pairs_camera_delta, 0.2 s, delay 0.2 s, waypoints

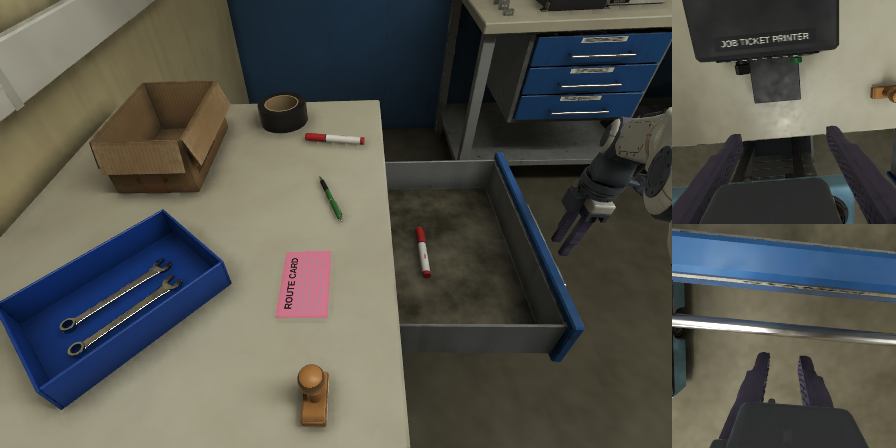R 463 39 804, -5 71 70, 4 -70 72, 27. L -80 177 91, 5 72 70, 4 -70 71, 80. Camera 1348, -5 -72 -70

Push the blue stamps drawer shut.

R: position x=+0 y=+2 z=+3 rotation rx=+0.1 ry=+0.1 rz=+0.0 grip=-1 | L: position x=+0 y=+0 z=+0
